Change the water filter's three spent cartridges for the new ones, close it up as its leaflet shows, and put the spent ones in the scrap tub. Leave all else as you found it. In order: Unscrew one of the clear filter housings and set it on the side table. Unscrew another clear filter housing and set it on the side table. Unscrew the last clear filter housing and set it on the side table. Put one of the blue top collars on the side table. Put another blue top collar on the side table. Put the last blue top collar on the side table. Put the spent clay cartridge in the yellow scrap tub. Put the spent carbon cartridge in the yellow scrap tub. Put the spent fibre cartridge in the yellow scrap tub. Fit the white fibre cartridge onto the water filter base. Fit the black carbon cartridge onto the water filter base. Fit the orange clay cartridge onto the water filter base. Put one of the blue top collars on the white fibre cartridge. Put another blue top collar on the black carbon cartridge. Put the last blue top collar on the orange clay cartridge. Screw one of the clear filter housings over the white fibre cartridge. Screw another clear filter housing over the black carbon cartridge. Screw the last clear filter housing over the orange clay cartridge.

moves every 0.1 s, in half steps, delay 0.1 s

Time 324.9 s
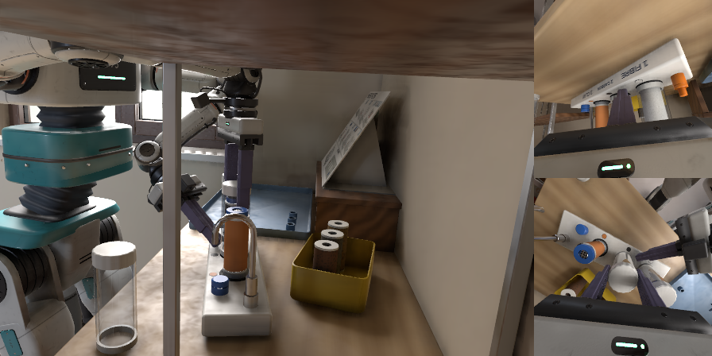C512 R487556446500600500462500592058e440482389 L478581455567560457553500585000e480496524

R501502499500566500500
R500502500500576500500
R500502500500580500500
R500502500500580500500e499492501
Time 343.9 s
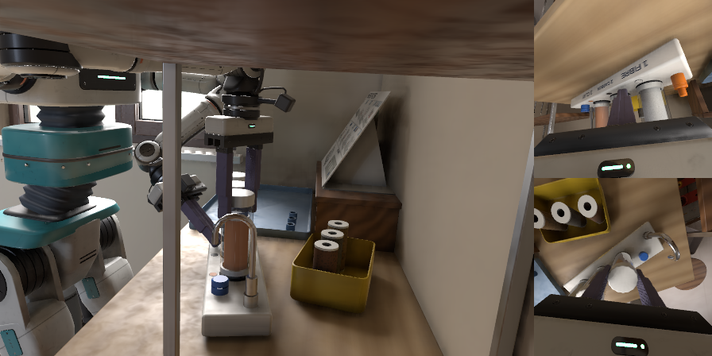C512 R489554424500600500430500429058e431487376 L478581455567560457553500585000e480496524

R501506499500600500500
R501506499500598500500e499498499
R501506499500598500500
R501506499500598500500e497494500
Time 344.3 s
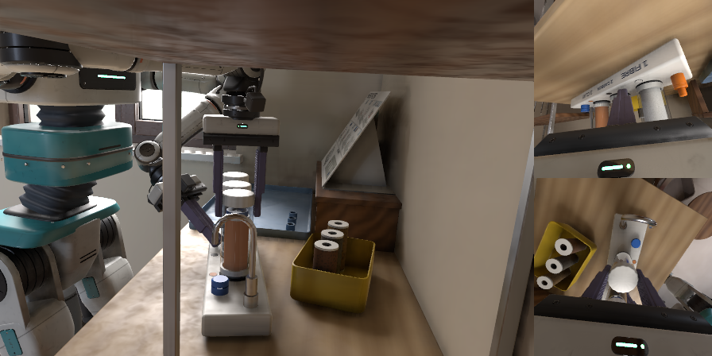C512 R489555424500600500400500494058e431487376 L478581455567560457553500585000e479496524

R501506499500600500500
R501506499500600500500
R501506499500598500500
R501504499500598500500e500494500
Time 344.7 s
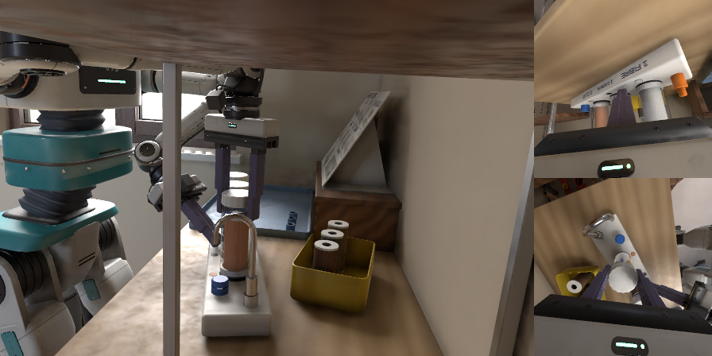C512 R489555424500600500422500563058e431486376 L478581455567560457553500585000e480497524

R501506499500598500500
R501506499500598500500
R501506499500598500500
R501506499500598500500e500494500
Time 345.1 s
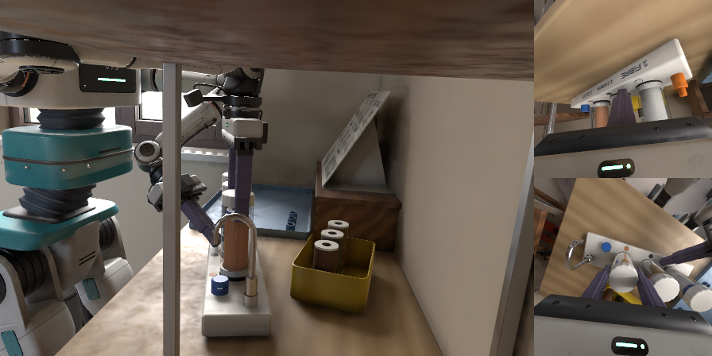C512 R489555424500600500485500599058e431485377 L478581455567560457553500585000e480497524

R501506499500598500500
R501504499500598500500
R501504499500598500500
R501504499500598500500e500496500
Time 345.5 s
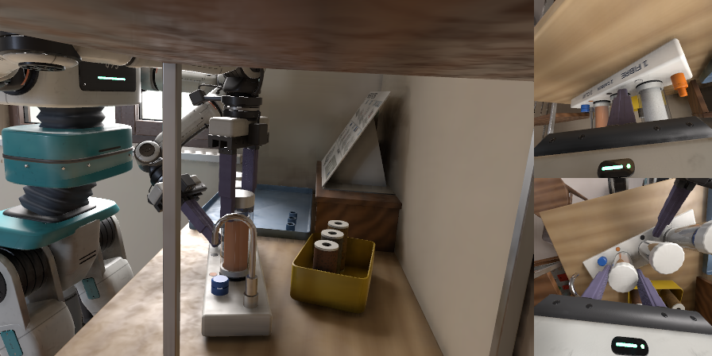C512 R489555424500600500555500583058e431485377 L478581455567560457553500585000e480497524

R501504499500598500500
R501504499500598500500e499492501
R501504499500598500500
R501504499500596500500
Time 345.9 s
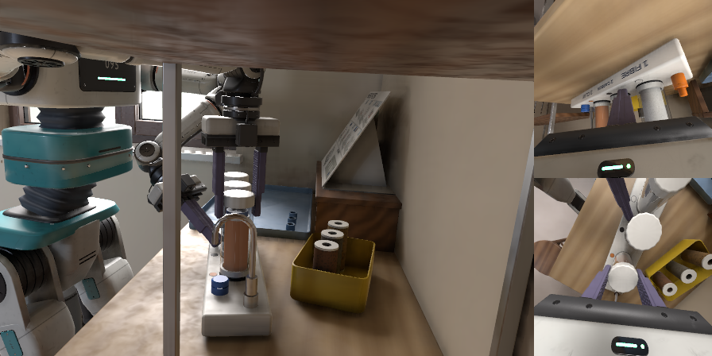C512 R489555424500600500597500524058e431483377 L478581455567560457553500585000e480497524

R501504499500584500500
R501506499500570500500e500494500
R501504499500552500500
R501504499500536500500
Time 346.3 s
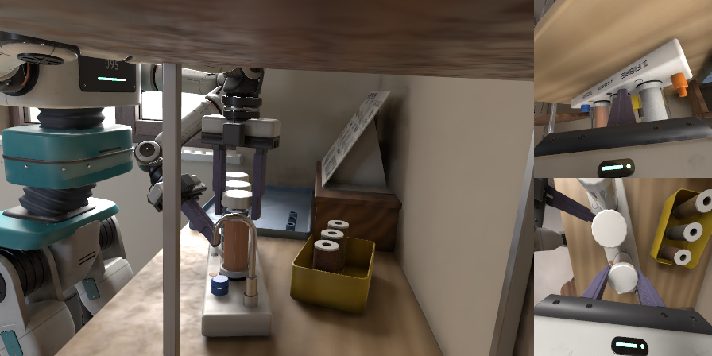C512 R489555424500600500594500466058e431482377 L478581455567561457553500585000e480497524

R501504499500520500500
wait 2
R500504497500500500514
R500504497500500500511
hold
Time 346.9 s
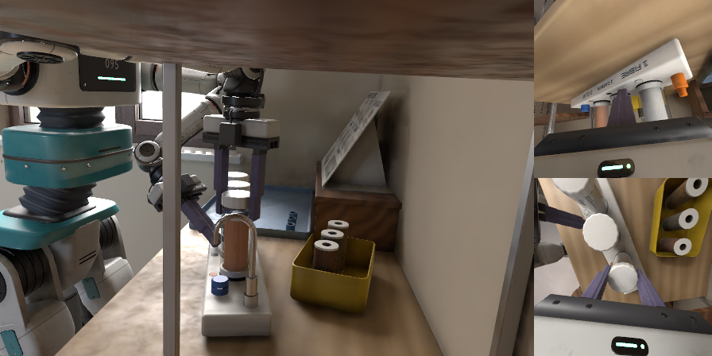C512 R489555424500600500589500454058e431482377 L478581455567560457553500585000e480497524

hold
R501502499
hold
hold
R500500500500486500500
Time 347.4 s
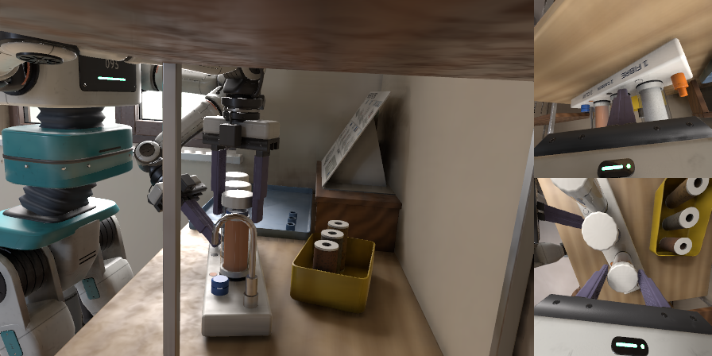C512 R489555424500600500589500454069e431482377 L478581455567560457553500585000e480497524

R500500500500470500500
R500500500500452500500
R500500500500438500500
R500500500500422500500e501500501
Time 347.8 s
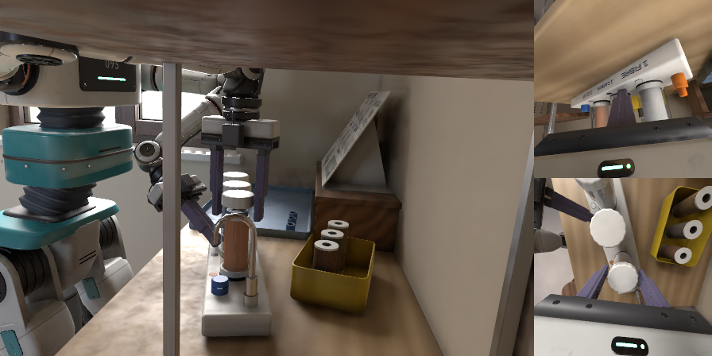C512 R489555424500600500597500474069e431483377 L478581455567560457553500585000e480497524

R501500501500410500500
R501500501500404500500
R500502500500402500500e501502501
R500502500500402500500
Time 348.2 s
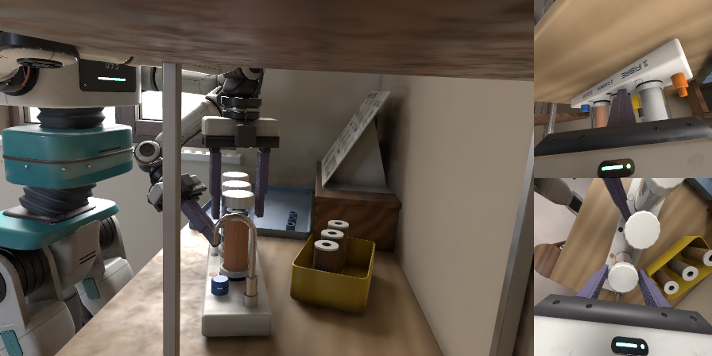C512 R489555424500600500593500538069e431484376 L478581455567560457553500585000e480497524

R500500500500402500500
R500500500499402501500
R501500499499402501500e501502501
R501500499500402500500
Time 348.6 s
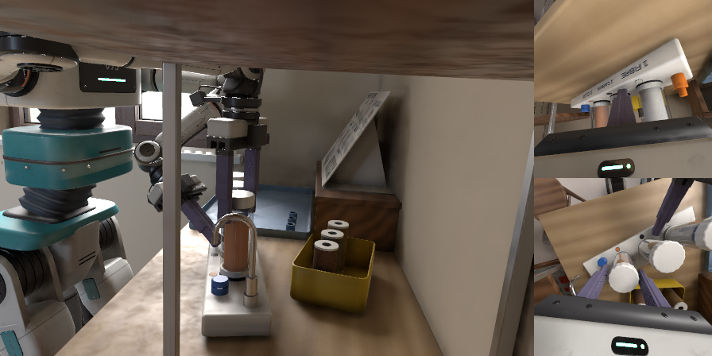C512 R489555424500600500543500591069e431485376 L478581455567560457553500585000e480497524

R501500499500402500500
R500502500500402500500e500502500
R501502501500402500500
R500500500500402500500
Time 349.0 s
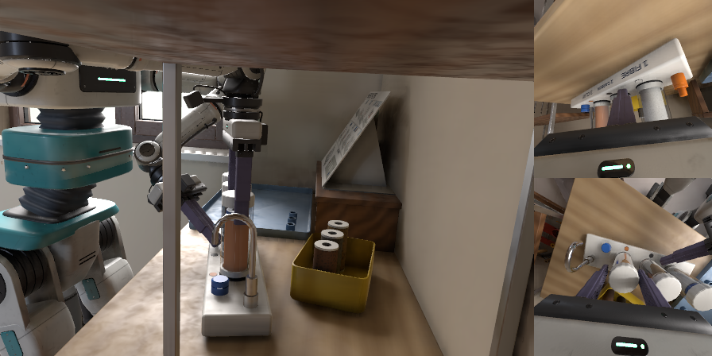C512 R489555424500600500470500595069e431486376 L478581455567560457553500585000e480497524

R501500499500402500500e500502500
R501500499500402500500
R500502500500402500500
R500502500500402500500e500500500
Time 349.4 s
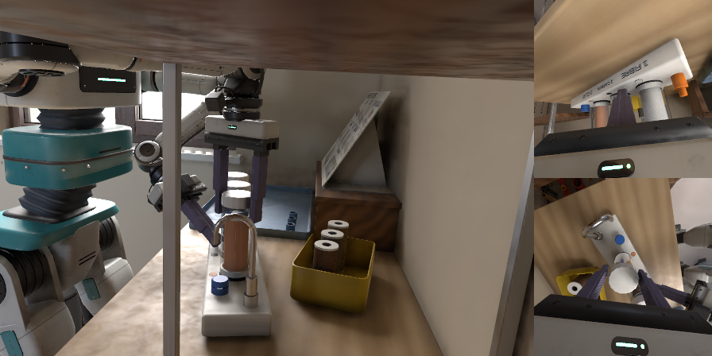C512 R489555424500600500413500550069e431486376 L478581455567560457553500585000e480497524

R500502500500402500500
R501500501500402500500
R500502500500402500500
R501502499500402500500e499500499
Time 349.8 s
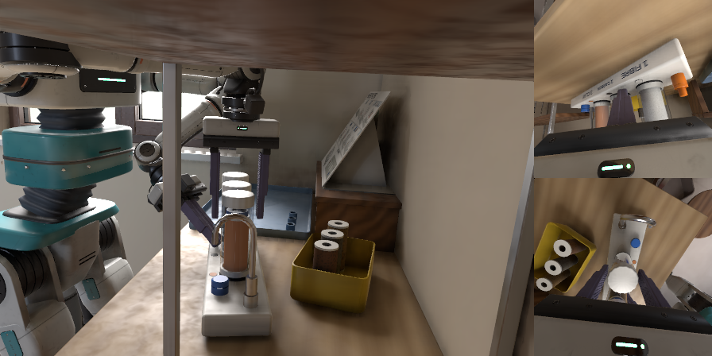C512 R489555424500600500403500478069e431487376 L478581455567560457553500585000e480497524

R501500499500402500500
R501498501501402499500
R501500501501402499500
R500502500500402500500e500498500
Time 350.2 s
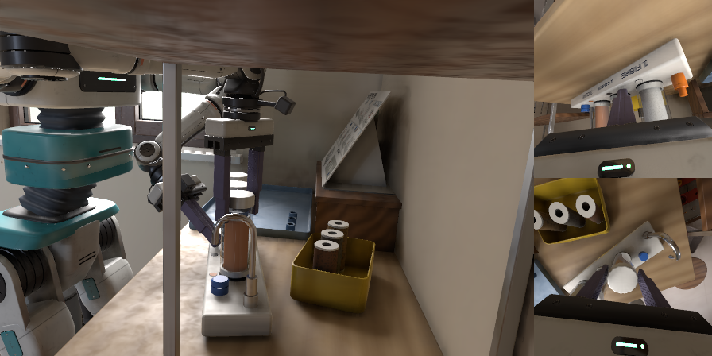C512 R489555424500600500443500417069e431488376 L478581455567560457553500585000e480497524

R500502500500404500500
R501500501500416500500
R500500500500430500500
R501500499500448500500
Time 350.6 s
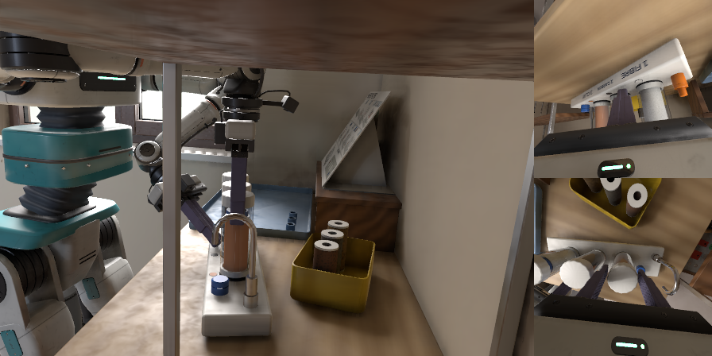C512 R489556424500600500510500401069e431488376 L478581455567560457553500585000e480497524

R501500499500464500500
R501500499500480500500
hold
hold
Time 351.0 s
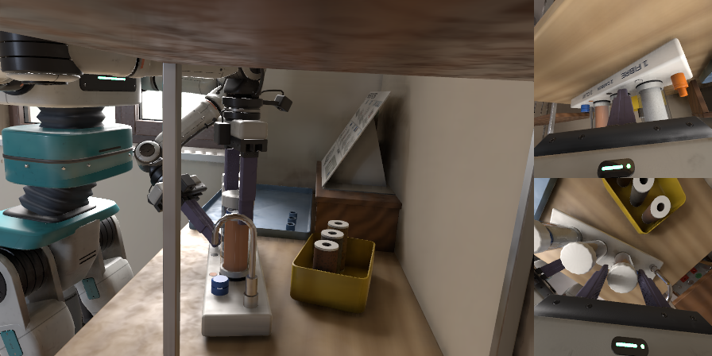C512 R489555424500600500539500408069e431489376 L478581455567560457553500585000e480497524

R500500500500500500460
R500500500500500500460
R500500500500500500460
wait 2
R501502499500502500460
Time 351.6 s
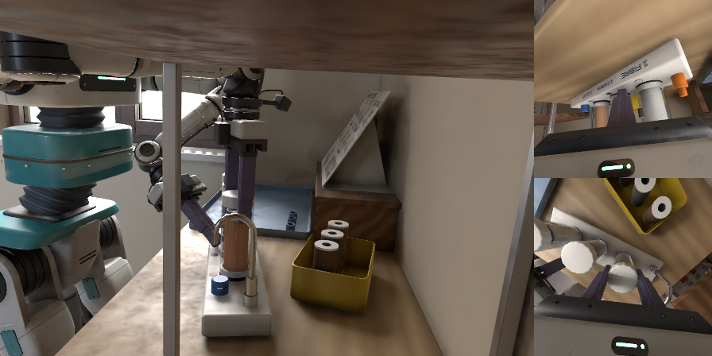C512 R489555424500600500539500408058e431489376 L478581455567560457553500585000e480497524

R501502499500502500490
R501502499500500500490
R501502499500500500490
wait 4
R501502499500514500500e501492501
R501502499500530500500
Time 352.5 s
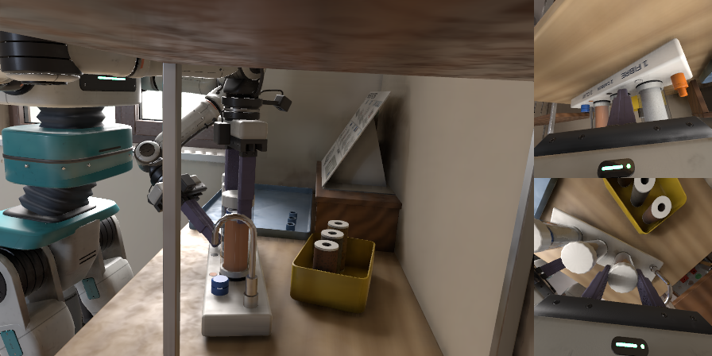C512 R489555424500600500539500408058e431489376 L478581455567560457553500585000e480497524

R501500499500546500500
R501500499500562500500
R501500499500578500500
R501500499500592500500e501494501
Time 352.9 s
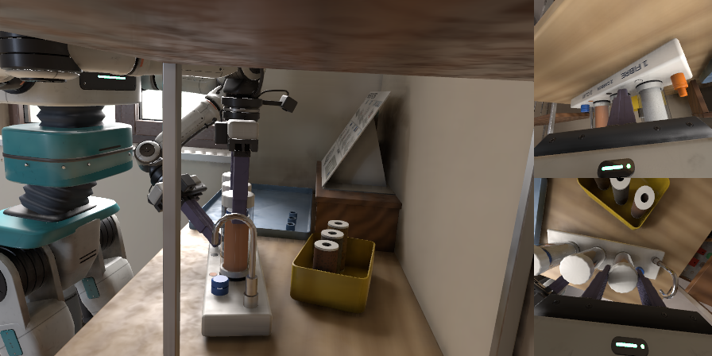C512 R489555424500600500506500400058e431488376 L478581455567560457553500585000e480496524

R501500499500598500500
R501500499500598500500
R501502499500598500500e501496501
R501502499500598500500
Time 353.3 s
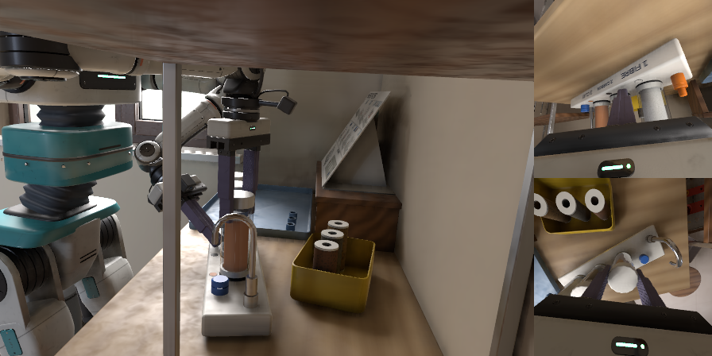C512 R489555424500600500440500420058e431488376 L478581455567560457553500585000e479496524

R501502499500598500500
R501502499500598500500e499496501
R501502499500598500500
R501500499500598500500
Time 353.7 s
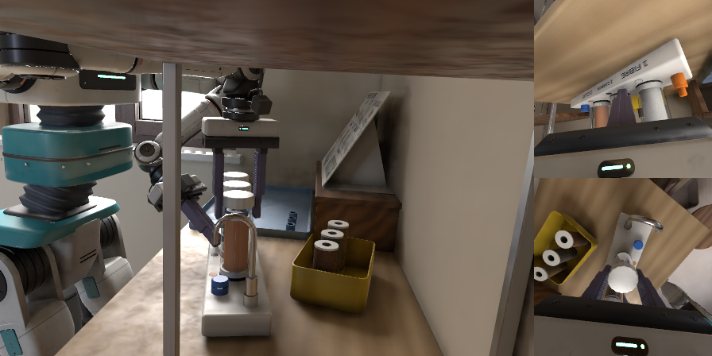C512 R489556424500600500402500482058e431487376 L478581455567560457553500585000e480497524

R501500499500598500500
R501500499500600500500e501492501
R501500499500600500500
R501502499500598500500
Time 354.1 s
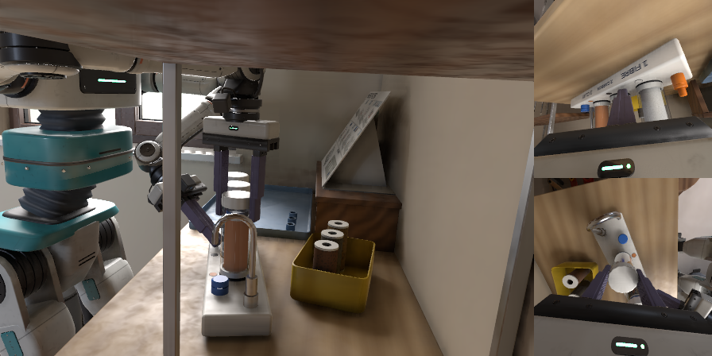C512 R489556424500600500416500554058e431487376 L478581455567561457553500585000e480497524

R501502499500598500500e500496500
R501502499500598500500
R500502497500598500500
R500502497500598500500e499496499
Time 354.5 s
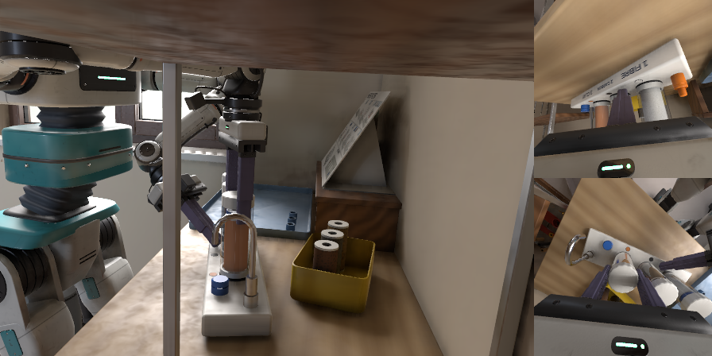C512 R489556424500600500474500597058e431486376 L478581455567560457553500585000e480496524

R499502499500598500500
R500502500500598500500
R500502500500598500500e499492501
R500502500500598500500
